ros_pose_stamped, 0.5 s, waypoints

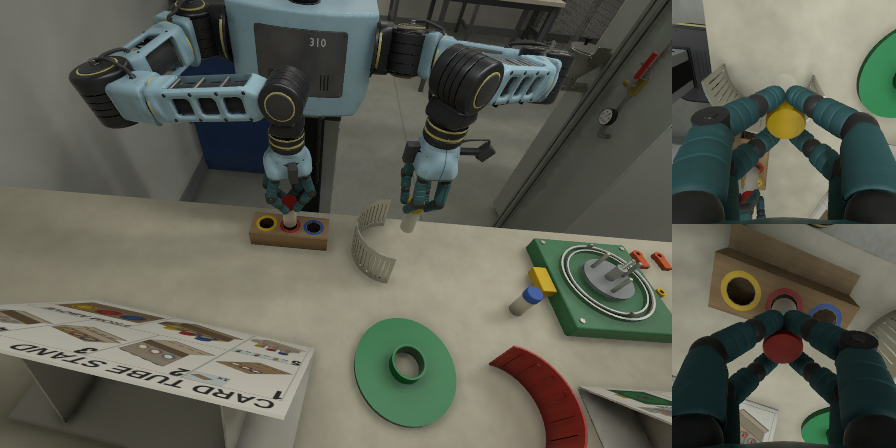R 395 6 122, 0 0 -100, -34 94 0, 0, tips 19 -8 130, 19 7 130, -19 11 131, -19 -12 131. L 438 243 188, 0 0 -100, 100 10 0, 0, tips 19 9 130, 19 -7 131, -19 -10 131, -19 11 131. Base. Camera 842 79 574, -66 4 -75, -3 100 8
right_pose: {position: {x: 0.3952, y: 0.0063, z: 0.1224}, orientation: {x: 0.172, y: -0.985, z: 0.001, w: 0.002}}
right_gripper: {position: 0.0000}
right_thumb: {thumb_x: 0.0191, thumb_y: -0.0078, thumb_z: 0.1296}
right_index: {index_x: 0.0186, index_y: 0.0069, index_z: 0.1304}
right_middle: {middle_x: -0.0186, middle_y: 0.0109, middle_z: 0.1307}
right_ring: {ring_x: -0.0186, ring_y: -0.0116, ring_z: 0.1314}
left_pose: {position: {x: 0.4377, y: 0.2429, z: 0.1884}, orientation: {x: 0.672, y: 0.740, z: 0.000, w: 0.003}}
left_gripper: {position: 0.0000}
left_thumb: {thumb_x: 0.0192, thumb_y: 0.0087, thumb_z: 0.1300}
left_index: {index_x: 0.0186, index_y: -0.0069, index_z: 0.1309}
left_middle: {middle_x: -0.0186, middle_y: -0.0104, middle_z: 0.1306}
left_ring: {ring_x: -0.0186, ring_y: 0.0114, ring_z: 0.1313}
base: {forward: 0.0000, left: 0.0000, turn_left: 0.000}

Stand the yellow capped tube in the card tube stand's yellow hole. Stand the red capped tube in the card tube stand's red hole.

right_pose: {position: {x: 0.3950, y: 0.0069, z: 0.1163}, orientation: {x: 0.172, y: -0.985, z: 0.001, w: 0.002}}
right_thumb: {thumb_x: 0.0186, thumb_y: -0.0034, thumb_z: 0.1277}
right_index: {index_x: 0.0186, index_y: -0.0026, index_z: 0.1261}
right_middle: {middle_x: -0.0186, middle_y: 0.0012, middle_z: 0.1266}
right_ring: {ring_x: -0.0186, ring_y: 0.0000, ring_z: 0.1266}
left_pose: {position: {x: 0.4376, y: 0.2430, z: 0.1886}, orientation: {x: 0.672, y: 0.740, z: 0.000, w: 0.003}}
left_thumb: {thumb_x: 0.0184, thumb_y: 0.0061, thumb_z: 0.1288}
left_index: {index_x: 0.0186, index_y: 0.0011, index_z: 0.1277}
left_middle: {middle_x: -0.0186, middle_y: -0.0041, middle_z: 0.1283}
left_ring: {ring_x: -0.0186, ring_y: 0.0020, ring_z: 0.1278}
base: {forward: 0.0000, left: -0.0001, turn_left: 0.000}
